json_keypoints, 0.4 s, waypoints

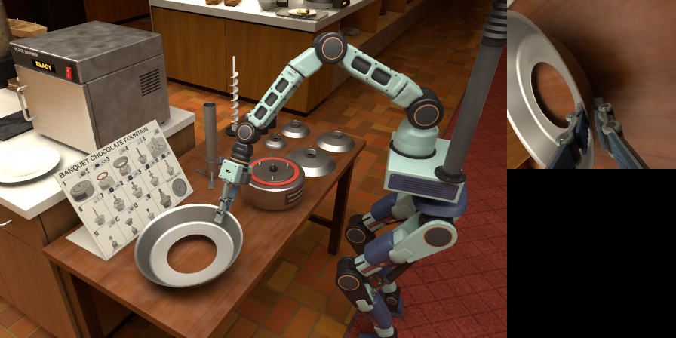R 572 379 77, 14 51 -85, -22 -82 -53, 10. Base. Camera 151 1313 923, 27 -80 -54, -95 -33 1
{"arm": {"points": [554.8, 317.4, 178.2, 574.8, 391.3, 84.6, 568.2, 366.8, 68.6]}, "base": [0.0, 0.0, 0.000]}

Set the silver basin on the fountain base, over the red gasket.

{"arm": {"points": [534.6, 253.6, 272.3, 558.7, 335.8, 187.7, 554.9, 320.8, 174.5]}, "base": [-0.3, -0.2, 0.000]}
